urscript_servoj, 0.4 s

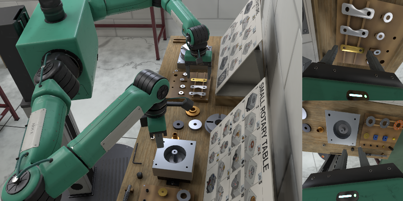R joints 109 90 -94 131 -80 101 -139, 377 -421 204, 0 0 -100, 3 -100 0, 30. L joints 84 25 -93 98 -97 85 -32, 567 53 50, 0 0 -100, -96 27 0, 79. Torso joints 633. Base. Camera 410 -1024 906, -5 74 -67, 99 -4 -12
servoj([1.8956, 1.5622, -1.6356, 2.2868, -1.3984, 1.7639, -2.4303]) # right
rq_move(186) # right
servoj([1.4682, 0.4374, -1.6272, 1.7129, -1.6851, 1.4855, -0.5635]) # left
rq_move(71) # left
set_torso([0.633])
set_base([0.000, 0.000, 0.0000])

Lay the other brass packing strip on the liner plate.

rq_move(185) # right
servoj([1.4578, 0.4366, -1.6340, 1.7078, -1.6948, 1.4768, -0.5669]) # left
set_base([0.000, 0.000, -0.0003])
